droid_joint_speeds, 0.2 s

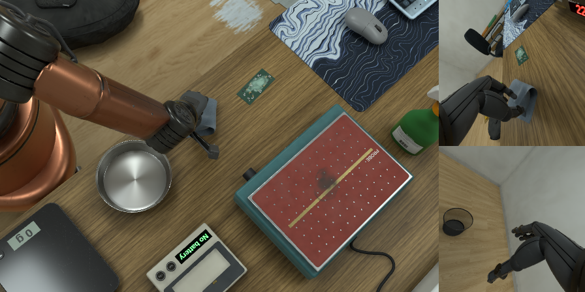R joints -28 39 -3 102 -73 30 83, 536 16 993, 0 0 -100, 100 0 0, 81, tips 13 -10 103, 18 89 104, 3 90 105, -11 90 102. L joints 34 53 -47 95 162 -33 -61, 129 628 784, 0 0 -100, 95 -32 0, 9, tips 13 -24 105, 13 -55 106, 5 -36 62, -8 -34 55. Torso joints 112. Camera 558 632 1775, -35 4 -93, -4 100 6

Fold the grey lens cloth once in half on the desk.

[-0.01, 0.00, -0.01, 0.01, -0.01, 0.00, 0.02, 0.00, 0.000, 0.000, 0.000, 0.000, 0.000, 0.000, 0.000, 0.000, 0.000, 0.000, 0.000, 0.000, 0.16, 0.08, 0.17, -0.11, -0.19, 0.04, 0.14, 0.89, 0.000, 0.000, 0.000, 0.000, 0.000, 0.000, 0.000, 0.000, 0.000, 0.000, 0.000, 0.000, 0.002]
